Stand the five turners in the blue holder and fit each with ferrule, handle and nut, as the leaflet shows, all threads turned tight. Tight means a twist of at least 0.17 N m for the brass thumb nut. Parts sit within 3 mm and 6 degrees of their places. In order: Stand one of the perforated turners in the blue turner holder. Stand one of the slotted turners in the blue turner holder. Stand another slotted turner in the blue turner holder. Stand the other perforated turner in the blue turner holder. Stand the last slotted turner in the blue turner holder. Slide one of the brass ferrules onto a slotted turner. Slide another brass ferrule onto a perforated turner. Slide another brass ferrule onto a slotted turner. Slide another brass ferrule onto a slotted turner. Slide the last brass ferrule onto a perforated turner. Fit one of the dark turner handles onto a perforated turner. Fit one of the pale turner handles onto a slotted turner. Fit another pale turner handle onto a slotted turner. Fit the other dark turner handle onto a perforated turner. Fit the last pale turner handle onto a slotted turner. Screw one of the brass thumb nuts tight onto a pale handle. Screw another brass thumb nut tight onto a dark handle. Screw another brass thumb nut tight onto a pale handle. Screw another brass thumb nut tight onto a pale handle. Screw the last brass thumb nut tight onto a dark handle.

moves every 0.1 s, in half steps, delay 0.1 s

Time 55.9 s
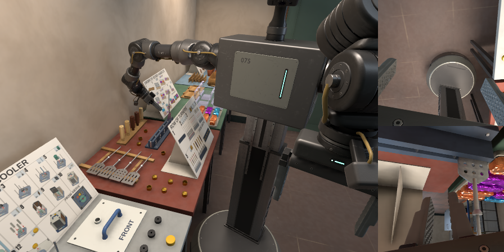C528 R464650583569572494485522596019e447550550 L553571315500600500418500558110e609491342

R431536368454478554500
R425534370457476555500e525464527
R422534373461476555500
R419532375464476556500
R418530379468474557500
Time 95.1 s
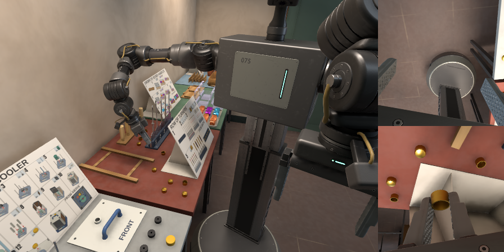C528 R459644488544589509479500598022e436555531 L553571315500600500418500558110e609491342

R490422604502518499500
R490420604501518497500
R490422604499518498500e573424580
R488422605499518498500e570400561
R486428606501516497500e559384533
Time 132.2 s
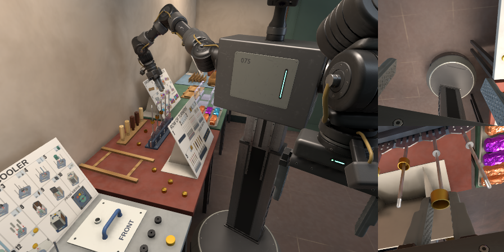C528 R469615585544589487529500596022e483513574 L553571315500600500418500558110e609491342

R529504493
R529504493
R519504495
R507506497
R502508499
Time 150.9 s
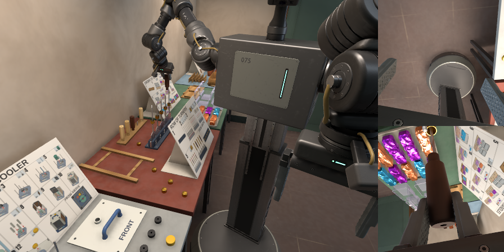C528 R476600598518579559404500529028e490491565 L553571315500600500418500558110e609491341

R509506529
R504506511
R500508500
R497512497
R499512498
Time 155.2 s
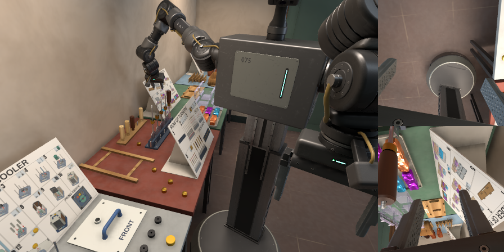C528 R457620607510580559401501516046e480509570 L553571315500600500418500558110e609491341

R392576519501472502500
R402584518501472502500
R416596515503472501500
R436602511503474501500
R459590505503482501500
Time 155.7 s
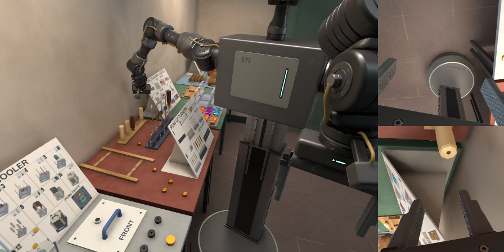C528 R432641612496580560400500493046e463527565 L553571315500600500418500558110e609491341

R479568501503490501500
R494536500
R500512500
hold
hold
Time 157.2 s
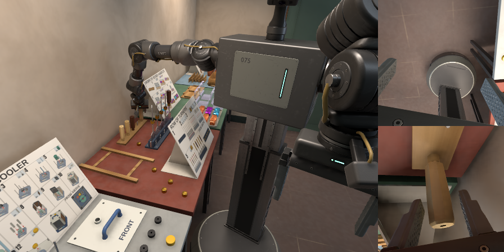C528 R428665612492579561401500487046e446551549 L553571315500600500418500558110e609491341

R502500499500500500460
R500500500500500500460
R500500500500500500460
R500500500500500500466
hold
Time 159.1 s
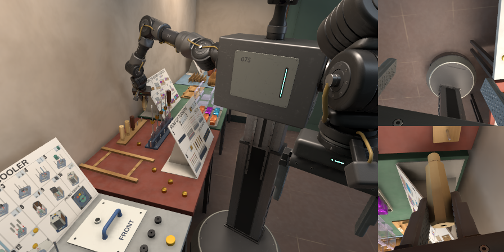C528 R439637602503582558400499508027e459525561 L553571315500600500418500558110e609491341

R574406436497550497500
R574406436500550496500
R574406436502550495500e522436485
R571410439505548496500e507426463
R567412440507544495500e504422454
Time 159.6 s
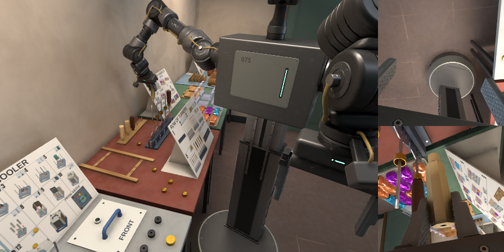C528 R457613586527582551412500547027e469508563 L553571315500600500418500558110e609491341

R556428449505532496500e505432457
R540450464503518497500e504448464
R523474481e500470477
R509492495499504498500
hold
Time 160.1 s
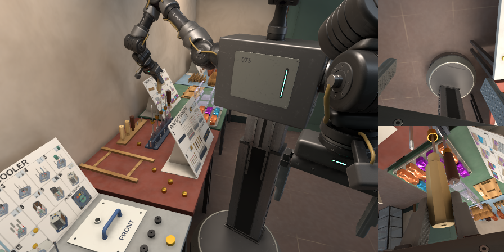C528 R467599577538579548422499563027e470493554 L553571315500600500418500558110e609491341

hold
hold
R522502526
R540504549
R541504551
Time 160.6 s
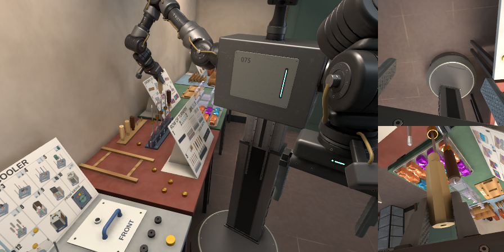C528 R469600580539579547423500564027e471492554 L553571315500600500418500558110e609491341

R528504534
R513506517
R501508504
R499510496
R499512498
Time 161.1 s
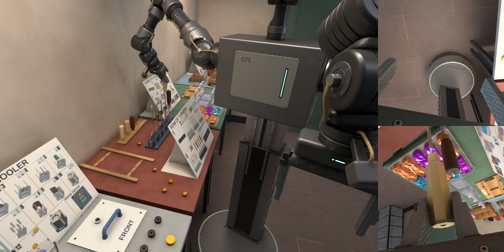C528 R474602586539579547423500563027e475492557 L553571315500600500418500558110e609491341

R502510499
hold
hold
hold
hold
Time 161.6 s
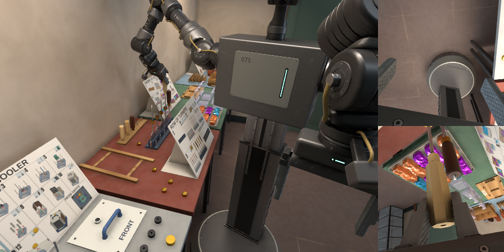C528 R474603586539579547423500563027e474494557 L553571315500600500418500558110e609491341

R500510500
R501526502
R501550502
R498568501
R497578499
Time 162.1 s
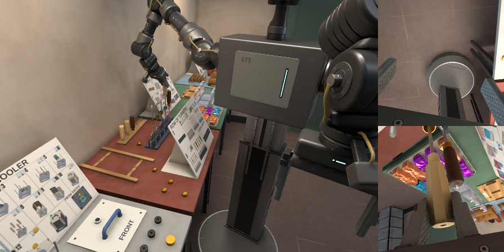C528 R474610586539579547423500564027e471498558 L553571315500600500418500558110e609491341

R499578498
R500568500
R500552500
R502536499
R502522499
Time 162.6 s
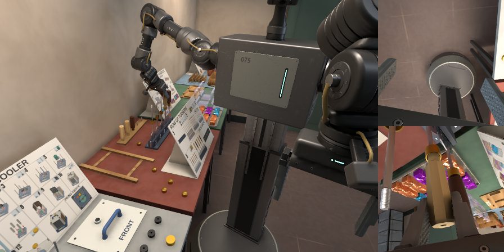C528 R474627586539579547423500564027e462512559 L553571315500600500418500558110e609491341

R500510500
hold
hold
hold
R500502500500500500519
hold
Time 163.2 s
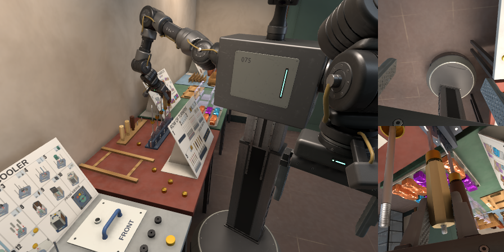C528 R474629586539579547423500564027e461515559 L553571315500600500418500558110e609491341

hold
hold
hold
hold
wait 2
R500476500
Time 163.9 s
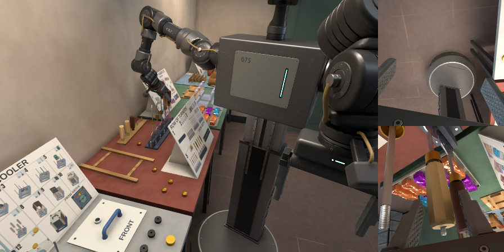C528 R474629586539579548423500564046e461515559 L553571315500600500418500558110e609491341

R500450500e531458508
R500432500
R492436495498498501500
R456466480494488502500
R414504464488478502500
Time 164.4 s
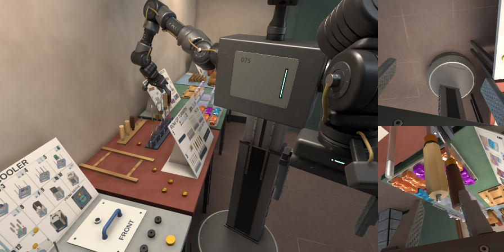C528 R473618586539579547422500563046e467506560 L553571315500600500418500558110e609491342

R386538453484466502500
R375552451482456503500
R373558447482452504500
R378558448485452506500
R380562449488450507500
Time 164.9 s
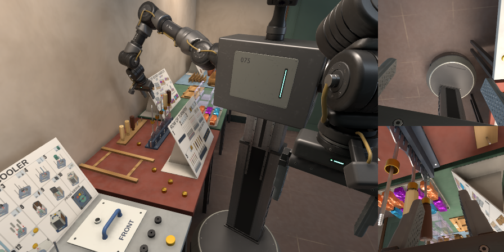C528 R447625575523586546407505537046e459512556 L553571315500600500419500558110e609491342

R384570452490448508500
R394584457492450507500
R411594463494454507500
R442586477496466506500
R472568489498480505500
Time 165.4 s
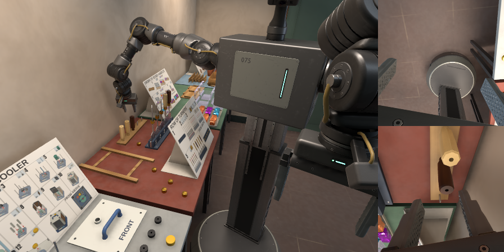C528 R419644563500591542400502495046e449530551 L553571315500600500418500558110e609491342

R490538497
R499512498
hold
hold
hold
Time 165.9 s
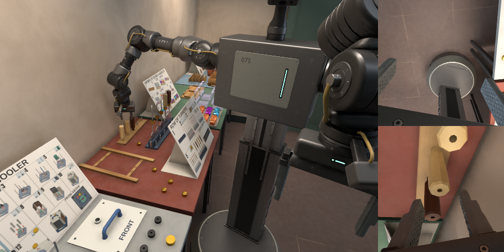C528 R416653562494591541401500487046e446537549 L553571315500600500418500558110e609491342

R499514498
R499528498
R499542498500498500500
R500546500
R502542499
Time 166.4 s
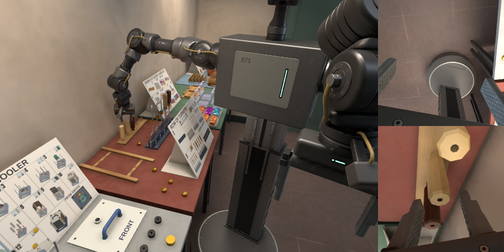C528 R415658562494591541401500486046e445541548 L553571315500600500418500558110e609491342

R502532499
R500516500
hold
hold
R500498500500500500460
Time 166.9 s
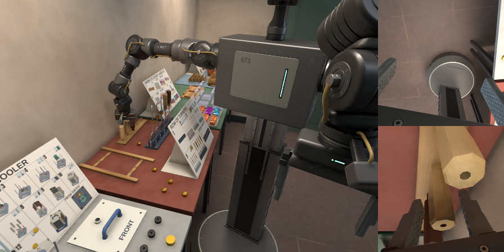C528 R416665561494591541401500486046e444547546 L553571315500600500418500558110e609491342

R500500500500500500460
R500500500500500500460
R500500500500500500467
hold
hold
hold
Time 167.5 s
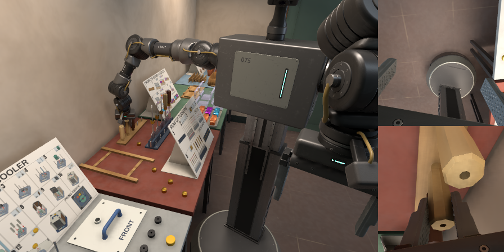C528 R416665561494591541401500486027e444547546 L553571315500600500418500558110e609491342

hold
R500476500
R500454500
R504434500500502500500
R515428501500504500500
R537418503498516501500e527430526
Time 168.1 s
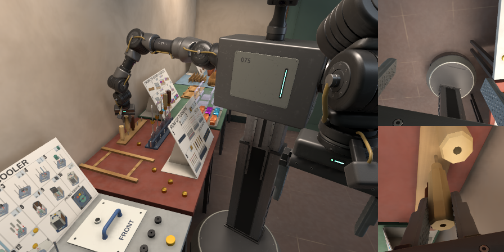C528 R416656562494591541401500487027e445540548 L553571315500600500418500558110e609491342

R562412505496530501500
R582408508496542500500
R593404508495546498500
R595404507497550497500
R594406505499550498500
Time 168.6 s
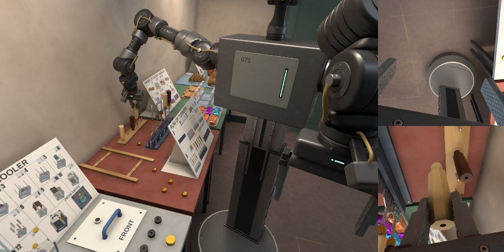C528 R433633563505592538401499516027e455520555 L553571315500600500418500558110e609491341

R594406505499550498500
R594406505501548497500
R592406506503548497500
R588412506505544496500
R570428504503530497500
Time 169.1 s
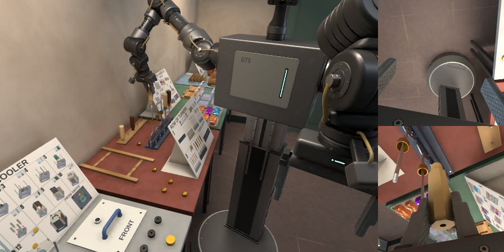C528 R456609564521592534416499555027e472498559 L553571315500600500418500558110e609491341

R550450503501516497500
R527474503
hold
R500500500499502498500
hold
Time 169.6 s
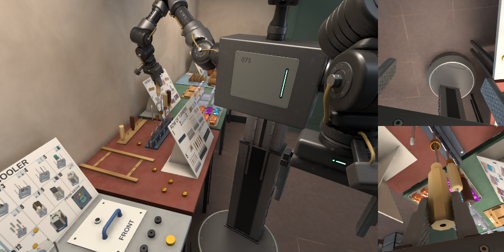C528 R465600565526591533422499563027e482489559 L553571315500600500418500558110e609491341

hold
hold
R511500513
R517502523
R517504523
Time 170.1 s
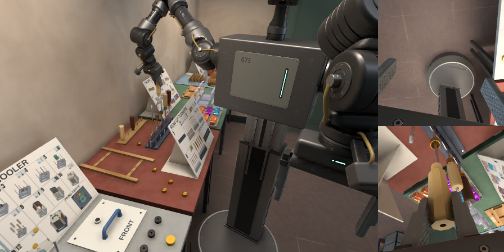C528 R467601566527591532423500564027e482489559 L553571315500600500418500558110e609491342

R512506515
R505508507
R501508502
R499510498
R500512500
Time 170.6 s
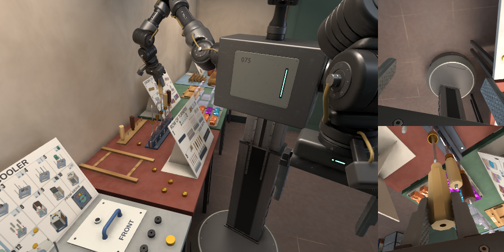C528 R468602569527591532423500564027e484490561 L553571315500600500418500558110e609491341

hold
R501504502
hold
hold
hold
R500510500
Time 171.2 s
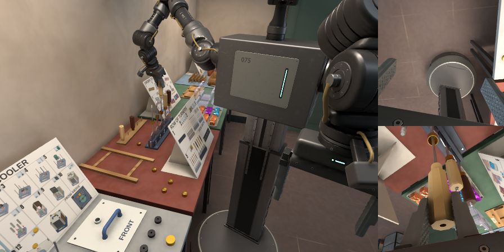C528 R468604569527591532423500564027e483491561 L553571315500600500418500558110e609491341

R500526500
R500550500
R500568500e468554518
R500578500
R500578500
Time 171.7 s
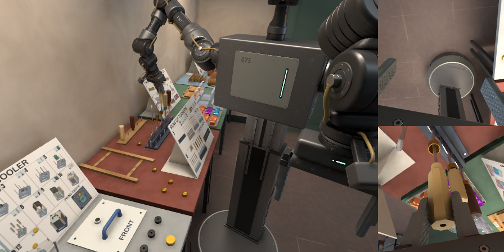C528 R468615569527591532423500564027e478498563 L553571315500600500418500558110e609491341

R500568500
R499552498
R499534498
R502522499
hold
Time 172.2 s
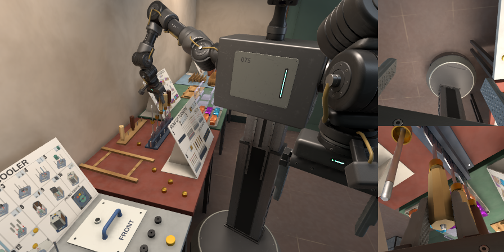C528 R468629569527591532423500564027e470510564 L553571315500600500418500558110e609491342

hold
hold
R500500500500500500519
hold
hold
hold
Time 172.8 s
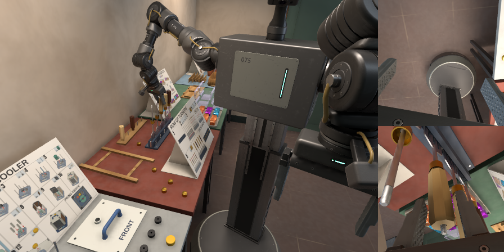C528 R468630569527591532423500564045e469511564 L553571315500600500418500558110e609491341

hold
hold
R500478500
R500454500
R503436501
R496436501498498501500
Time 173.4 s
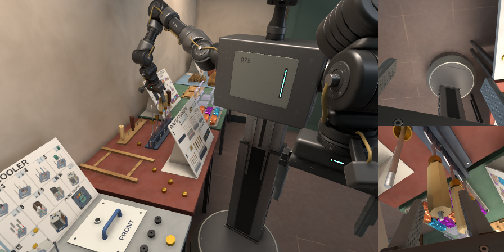C528 R468624569527591532423500564046e471508564 L553571315500600500418500558110e609491342

R462456508496496501500
R424484514494492502500e495502498
R393514521491486504500
R376534523489482504500
R376546523488480507500
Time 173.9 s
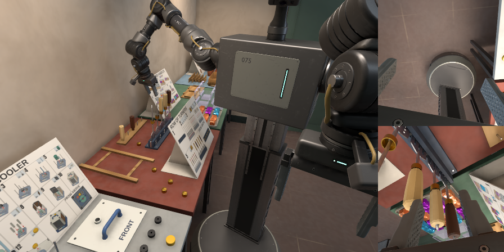C528 R453618572522593529419501558046e473503563 L553571315500600500418500558110e609491342

R380554522488478509500
R396570518488478509500
R410588517490478508500
R431604511491478510500
R450612508491480510500
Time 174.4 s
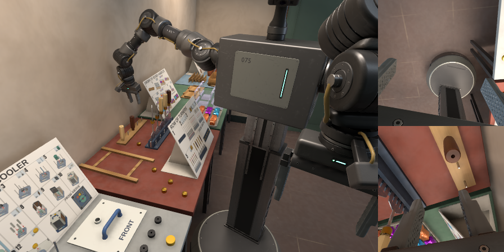C528 R426636577513597522409502542046e460520560 L553571315500600500418500558110e609491342

R474594504494486507500
R490568502498492505500
R498534501
R502512499501498502500
hold
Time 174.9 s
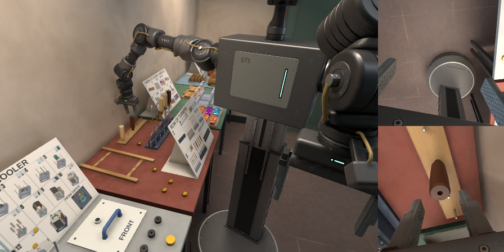C528 R420654578507598519406500534046e452534556 L553571315500600500418500558110e609491342

hold
hold
R500514500
R499526498
R500540496
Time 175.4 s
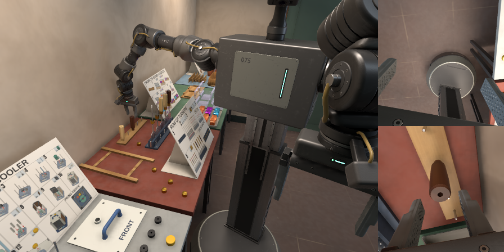C528 R421656578507598520406500533046e452535556 L553571315500600500418500558110e609491342

R499544498
R500544500
R501532502
R500518500
hold
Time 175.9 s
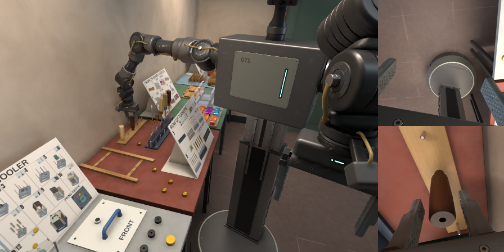C528 R420665577507598519406500533046e448543552 L553571315500600500418500558110e609491342

hold
R502498499500500500460
R500498500500500500460
R500500500500500500460
R500500500500500500465
